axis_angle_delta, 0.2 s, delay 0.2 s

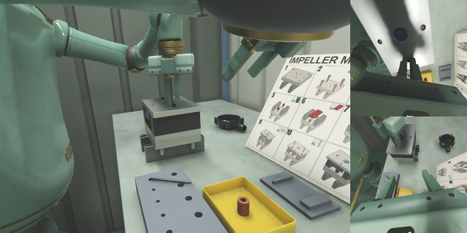R 510 -118 248, -23 67 -71, 95 32 0, 70. L 418 54 170, 0 0 -100, 87 -49 0, 9. Base. Camera 265 -479 287, 26 92 -27, 95 -29 -7

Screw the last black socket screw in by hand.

right position: 0.0 0.0 0.0; rotation: -0.32 -0.57 0.76 0.1
left position: 0.0 0.0 0.0; rotation: -0.04 0.08 1.00 0.4; gripper: 2.4
base: 0.0 0.0 0.0
